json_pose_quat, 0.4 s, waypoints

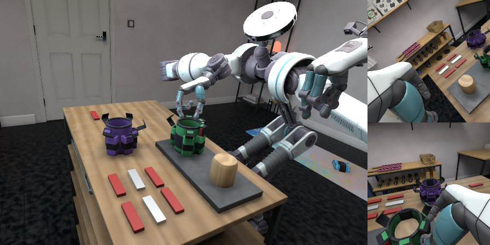R 644 257 134, 18 54 -82, 95 -32 0, 18, tips 21 31 153, 22 85 155, 9 54 93. L 499 671 304, 0 0 -100, -100 0 0, 19, tips 22 -31 154, 22 -86 155, 8 -54 93. Camera 980 1054 463, -34 -86 -39, -94 33 10
{"right": {"position": [0.644, 0.257, 0.134], "rotation": [0.175, -0.774, -0.558, -0.242], "gripper": 0.018, "thumb": [0.021, 0.031, 0.153], "index": [0.022, 0.085, 0.155], "middle": [0.009, 0.054, 0.093]}, "left": {"position": [0.499, 0.671, 0.304], "rotation": [0.000, 0.708, -0.706, 0.000], "gripper": 0.019, "thumb": [0.022, -0.031, 0.154], "index": [0.022, -0.086, 0.155], "middle": [0.008, -0.054, 0.093]}}

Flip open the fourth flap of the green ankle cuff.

{"right": {"gripper": 0.008, "thumb": [0.021, 0.035, 0.153], "index": [0.024, 0.078, 0.155]}, "left": {"thumb": [0.022, -0.030, 0.154]}}
